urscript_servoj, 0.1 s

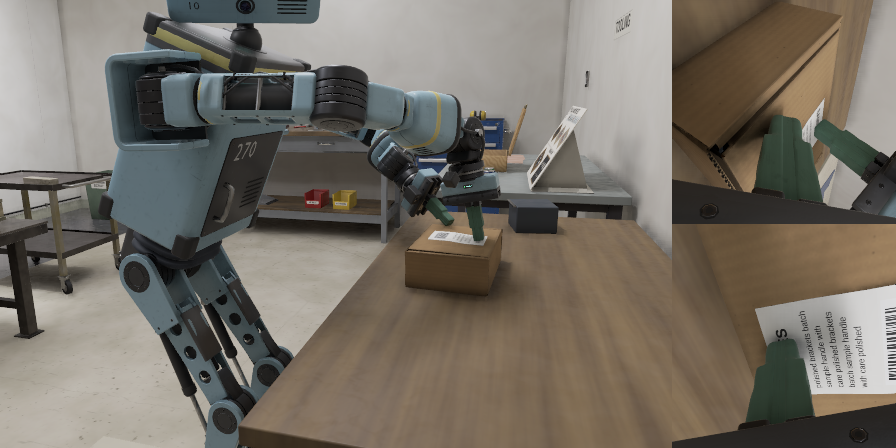R joints 115 2 -109 61 90 -69 -24, 614 -1 90, 20 -2 -98, -98 8 -21, 0. L joints 89 49 -91 119 15 -43 -25, 536 105 94, 70 -47 -54, 45 -30 84, 0. Torso joints 436. Base. Camera 686 -1149 378, -31 92 -23, 95 32 -1
servoj([2.0076, 0.0271, -1.9027, 1.0641, 1.5665, -1.2087, -0.4257]) # right
rq_move(255) # right
servoj([1.5458, 0.8475, -1.5955, 2.0736, 0.2648, -0.7449, -0.4278]) # left
rq_move(255) # left
set_torso([0.436])
set_base([0.000, 0.000, 0.0000])

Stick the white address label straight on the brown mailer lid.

servoj([2.0008, 0.0241, -1.9048, 1.0555, 1.5660, -1.2049, -0.4300]) # right
rq_move(246) # right
servoj([1.5260, 0.8417, -1.5941, 2.0588, 0.2433, -0.7358, -0.4226]) # left
